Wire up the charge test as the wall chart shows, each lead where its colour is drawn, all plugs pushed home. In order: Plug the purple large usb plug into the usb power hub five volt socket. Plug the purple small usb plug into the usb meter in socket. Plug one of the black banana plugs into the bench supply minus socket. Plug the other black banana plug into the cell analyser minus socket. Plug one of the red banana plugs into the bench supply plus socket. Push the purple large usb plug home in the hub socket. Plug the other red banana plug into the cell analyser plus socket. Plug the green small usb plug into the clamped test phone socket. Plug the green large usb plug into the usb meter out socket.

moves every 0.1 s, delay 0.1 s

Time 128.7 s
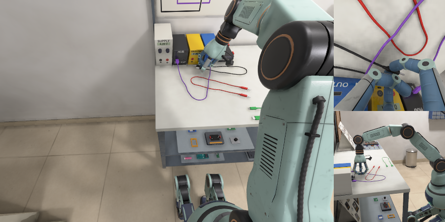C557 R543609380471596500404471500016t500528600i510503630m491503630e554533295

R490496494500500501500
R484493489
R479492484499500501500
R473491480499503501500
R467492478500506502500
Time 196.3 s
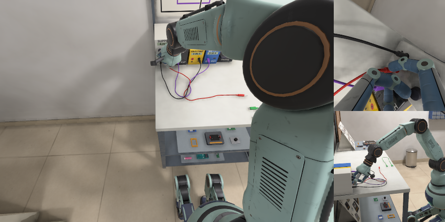C557 R500606390484583553497446584023t500527597i509502630m480509641e538522281

R500501498501500500500t500500504m494507499
R500500494502500500500t500500505m495506502
R500500490503501497500m498503504
R501498488506503494500t500500499m505496503
R501498489507505493500t500500497m506495502
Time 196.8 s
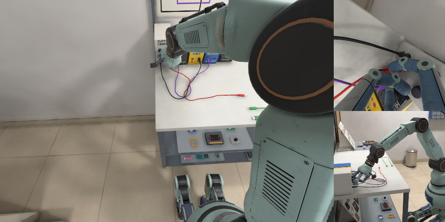C557 R500606387487581557497442581029t500528603i509502629m474515641e538519276

R501497491506505493500m507495502
R501498495504503495500t500500499m506497502
Rm504498502
Rt500500501m501500503
hold
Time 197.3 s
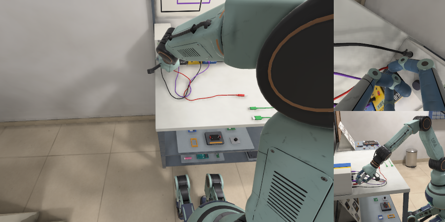C557 R501605384497577564496436577022t500528600i509502629m482510645e538518274

Rt500500502i495499501m501500502
Rt500501502i496501503
Ri497502503
Rt500500498i500502505
Ri502502505
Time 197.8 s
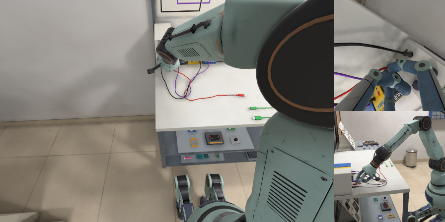C557 R501605384497577564496436577021t500528600i507504635m483510647e538518274

Ri503502505
Ri503502505
Ri504502505
Rt500500501i504502505
Rt500500502i504502505
Ri504502504
Rt500500502i504502504
